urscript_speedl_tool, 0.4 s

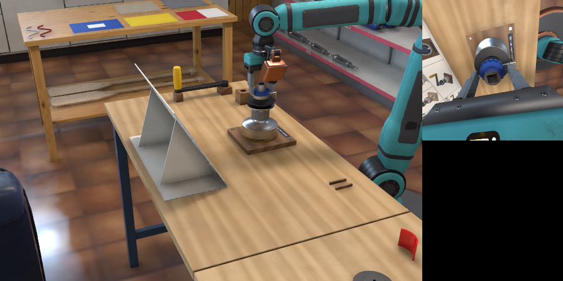R 153 641 1571, 0 100 0, 93 0 37, 63. Camera 1648, -1 47 88, 100 2 0

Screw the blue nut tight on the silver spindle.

speedl(in_tool([0.000, 0.000, 0.000, 0.00, 0.00, -0.01]), a=5)
rq_move(202)
